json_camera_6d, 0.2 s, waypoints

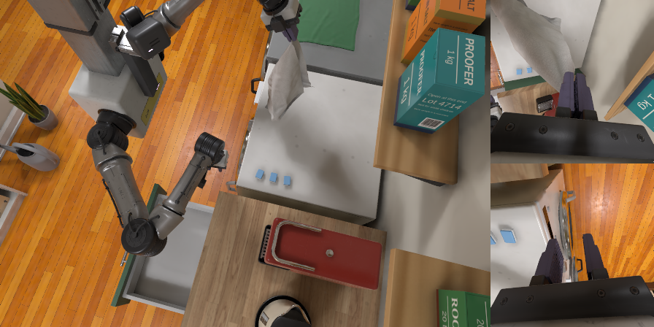R -108 6 1123, 1 33 94, -99 -14 6, 30. L 136 -374 897, 51 40 76, 82 2 -57, 2. Base. Camera 2036, 0 -33 -94
{"right": {"position": [-0.108, 0.006, 1.123], "rotation": [-0.154, 0.932, -0.327, -0.988, -0.143, 0.059], "gripper": 0.030}, "left": {"position": [0.136, -0.374, 0.897], "rotation": [0.241, -0.914, 0.326, 0.824, 0.016, -0.566], "gripper": 0.002}, "base": [0.000, 0.000, 0.000]}

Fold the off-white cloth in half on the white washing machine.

{"right": {"position": [-0.108, 0.007, 1.123], "rotation": [-0.154, 0.932, -0.327, -0.988, -0.143, 0.059], "gripper": 0.030}, "left": {"position": [0.128, -0.348, 0.887], "rotation": [0.241, -0.914, 0.325, 0.824, 0.016, -0.567], "gripper": 0.000}, "base": [0.000, 0.000, 0.000]}
